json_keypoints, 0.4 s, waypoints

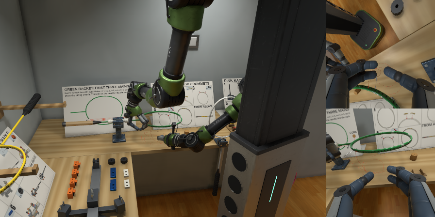R 406 79 882, 89 -24 -39, -28 -96 -5, 29, tips 0 -24 145, 12 22 146, -12 22 146. L 506 189 897, -30 -18 -94, 79 50 -35, 12, tips 0 15 130, 12 -14 130, -12 -14 130. Base. Camera -555 660 1561, 79 -45 -42, -49 -87 3
{"right": {"points": [299.8, 108.5, 929.4, 413.2, 102.6, 883.6, 399.4, 56.0, 881.3], "thumb": [0.0, -23.5, 145.4], "index": [11.5, 22.3, 146.4], "middle": [-11.5, 22.3, 146.4]}, "left": {"points": [542.0, 210.6, 1009.2, 519.0, 197.3, 891.1, 493.8, 181.2, 902.2], "thumb": [0.0, 14.7, 129.5], "index": [11.5, -14.2, 130.2], "middle": [-11.5, -14.3, 130.3]}, "base": [0.0, 0.0, 0.000]}

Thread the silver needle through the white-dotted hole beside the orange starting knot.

{"right": {"points": [299.9, 108.4, 929.4, 413.3, 102.6, 883.6, 399.5, 55.9, 881.3], "thumb": [0.0, -23.6, 145.7], "index": [11.5, 22.1, 146.7], "middle": [-11.5, 22.1, 146.7]}, "left": {"points": [545.1, 215.3, 997.3, 523.4, 202.3, 879.0, 497.8, 186.3, 889.8], "thumb": [0.0, 14.8, 129.5], "index": [11.5, -14.3, 130.1], "middle": [-11.5, -14.9, 130.2]}, "base": [-0.1, 0.0, 0.000]}
